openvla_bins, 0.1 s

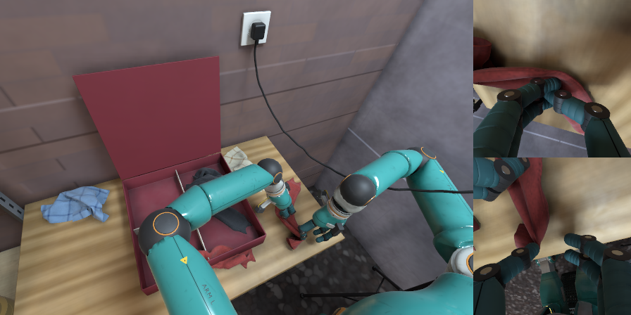R 223 233 687, -22 68 70, 97 4 25, 30, tips 0 -25 146, 12 23 147, -12 23 147. L 161 181 774, 33 61 72, -49 -54 68, 0, tips 0 -3 141, 12 2 143, -12 1 143. Base. Camera 1447, 8 -65 -75

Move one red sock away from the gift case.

129 126 124 128 128 128 59 128 128 128 128 128 128 128 128 128 128 128 128 128 128 128 0 128 128 128 128 128 128 128 128 128 128 128 128
